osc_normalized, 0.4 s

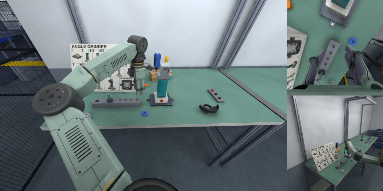R 728 120 122, -1 3 -100, -84 -55 0, 60. Base. Head 9 39. Camera 241 13 481, 77 12 -63, 15 -99 0

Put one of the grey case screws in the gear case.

[0.018, 0.018, -0.166, 0.046, 0.044, -0.193, 0.01, 0.000, 0.000, 0.000, 0.000, 0.000]
